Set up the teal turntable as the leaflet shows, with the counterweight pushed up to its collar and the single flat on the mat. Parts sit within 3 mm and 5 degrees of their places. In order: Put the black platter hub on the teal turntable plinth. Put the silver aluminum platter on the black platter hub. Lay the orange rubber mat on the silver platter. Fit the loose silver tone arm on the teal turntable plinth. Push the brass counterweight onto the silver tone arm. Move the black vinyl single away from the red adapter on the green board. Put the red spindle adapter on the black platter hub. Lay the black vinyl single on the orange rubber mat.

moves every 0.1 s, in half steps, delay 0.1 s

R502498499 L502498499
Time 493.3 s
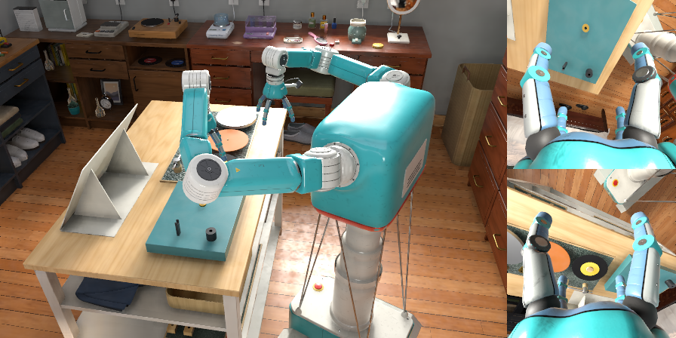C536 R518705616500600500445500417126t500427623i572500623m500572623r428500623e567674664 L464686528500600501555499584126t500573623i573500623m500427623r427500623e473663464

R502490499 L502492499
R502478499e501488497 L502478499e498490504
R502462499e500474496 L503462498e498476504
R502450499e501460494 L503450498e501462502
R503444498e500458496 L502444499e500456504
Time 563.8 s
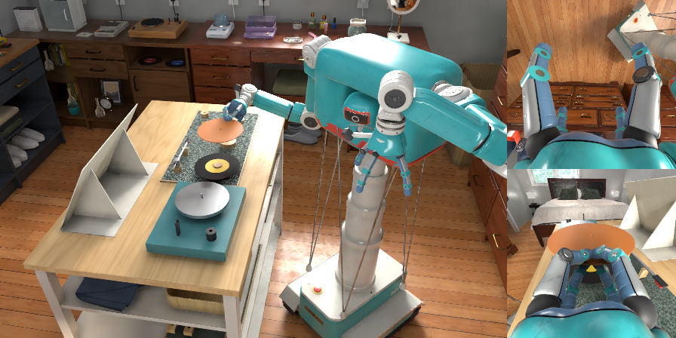C536 R472722631471505404434571524002t500493621i508500622m500508621r492500621e556733663 L575662462499600500440499580126t500573623i573500623m500427623r427500623e639641450

R462492386502472499500e426502470
R459490386504472500500e419496467
R460490387504472500500e416490462
R464488390504472500500
R465488391503472501500
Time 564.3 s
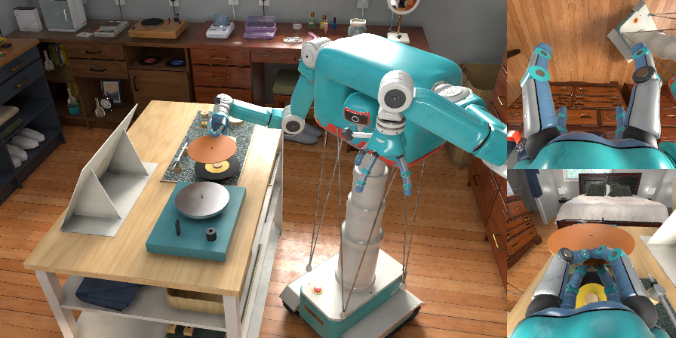C536 R462720599498508400430571507002t500493621i508500622m500508621r492500621e533732653 L575662462499600500440499580126t500573623i573500623m500427623r427500623e639641450

R463490391503472501500
R462490389503472501500
R462486389503472501500
R465498399503474501500
R471522419503478501500
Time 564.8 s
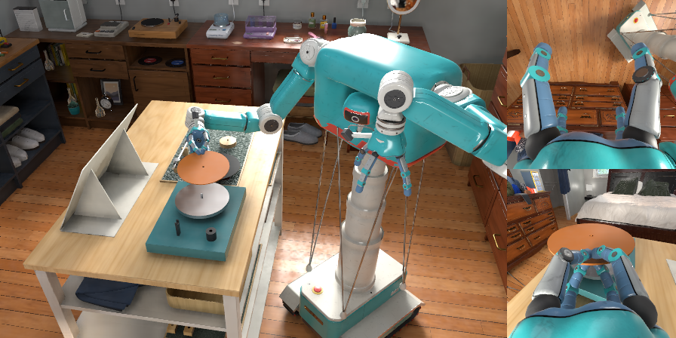C536 R452719569525510404430571490002t500493621i508500622m500508621r492500621e509720637 L575662462499600500440499580126t500573623i573500623m500427623r427500623e639641450

R481542448503484501500
R491552475503490501500
R497548492501494502500
R500534500
R500518500i471499475m501474479r525499480
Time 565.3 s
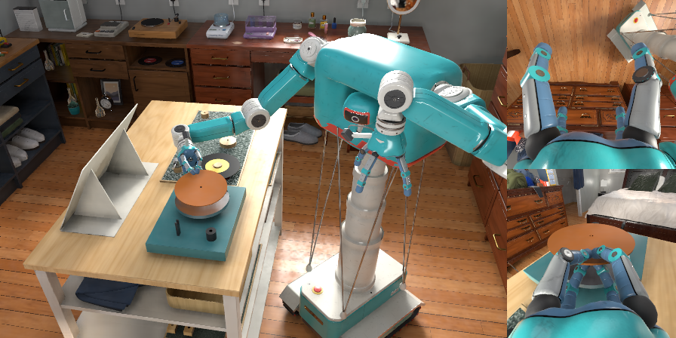C536 R449732562534512407431570484002t500493621i508500622m500508621r492500621e500711630 L575662462499600500440499580126t500573623i573500623m500427623r427500623e639641450

hold
Ri471499475m501474479r525499480
Ri471499476m501474480r525499481
Ri471499475m501474479r525499481
R503498501
R502502499i471499475m501474479r525499481
R502504499i471499475m501474479r525499481
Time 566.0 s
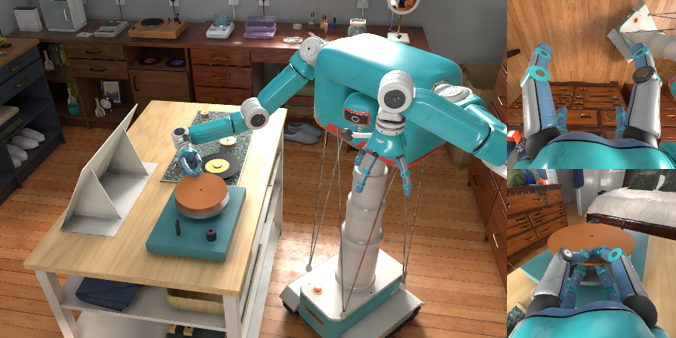C536 R449733561534512407431570484002t500493621i507500622m500508621r492500621e500711630 L575662462499600500440499580126t500573623i573500623m500427623r427500623e638641450

R502504499i471499475m501474479r525499481
R502504499i471499475m501474479r525499481
R502502499i471499475m501474479r525499481
R501502502i471499475m501474479r525499481
R501502502i471499475m501474479r525499481
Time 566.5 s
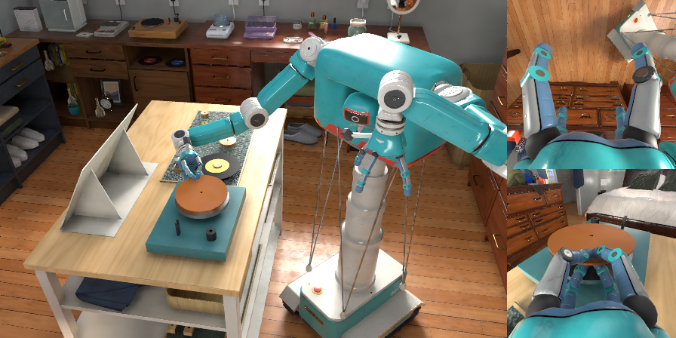C536 R449735561534512407431570484002t500493621i507500622m500508621r492500621e499710629 L575662462499600500440499580126t500573623i573500623m500427623r427500623e638641450

R501502502i471499475m501474479r525498481
R501504502i471499475m501474480r525498481
R501502502i471499475m501474480r525498481
R503500501i471499475m501474480r525498481
R503500501i471498475m501474480r525498481
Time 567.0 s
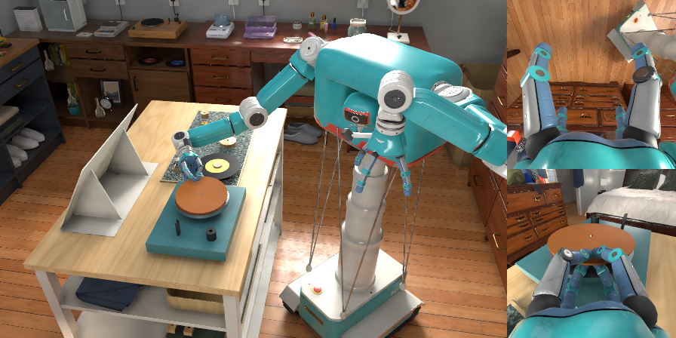C536 R449737561534512407431570484002t500493621i507500622m500508621r492500621e499710629 L575662462499600500440499580126t500573623i573500623m500427623r427500623e638641450

Ri471498475m501474480r525498481
R500496500i471498475m501474480r525498481
Ri471498475m501474480r525498481
Ri471498475m501474480r525498481
Ri471498475m502474480r525498481
R503496501i471498475m502474480r525498482
Ri471498475m502474480r525498482
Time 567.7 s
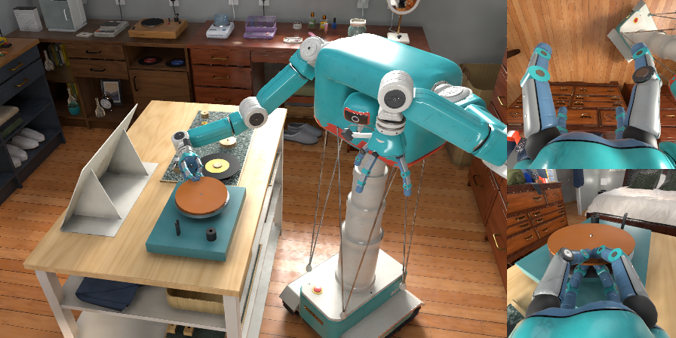C536 R449737561534512407431570484002t500493621i507500622m500508621r492500621e499710629 L575662462499600500440499580126t500573623i573500623m500427623r427500623e638641450

R501496502507500503500t500510494i484499489m501486491r514499492
R501494502517500508500t500501500i499500500m500499500r500500499
R502492503525500510500t500499500i501500500m500501500r498500500
R500492507528500510500t500497500i503500500m500503500r497500500
R499494510525500510500t500498499
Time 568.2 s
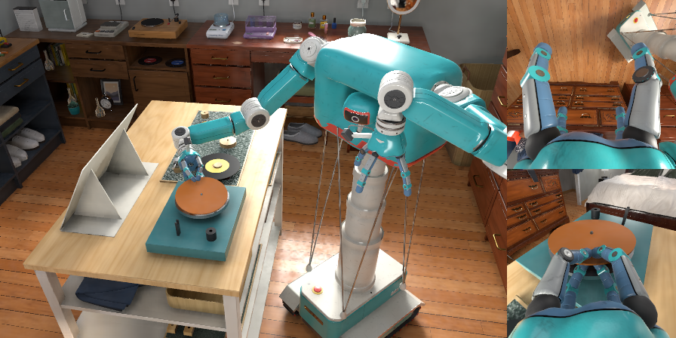C536 R450737562533527410427568494005t500491622i509500622m500510622r490500622e501712632 L575662462499600500440499580126t500573623i573500623m500427623r427500623e638641450

R496494512520500509500r500500499
R495496515515500505500
R494498516510500505500
R493500519507500503500
R493500519
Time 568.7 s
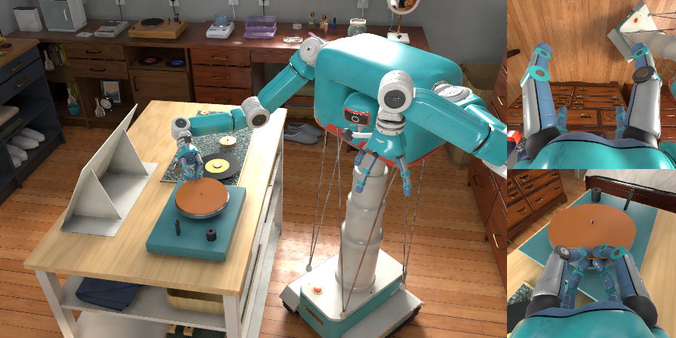C536 R448737566531543415423563505009t500490621i511500622m500512621r489500621e500712635 L575662462499600500440499580126t500573623i573500623m500427623r427500623e638641450

R494494523t500499500i501500500
R493486526t500498501i502500501m500501501r499500501
R494486523t500497502i503500501m500502501r498500502
Rt500497502r497500502
Rm500502501
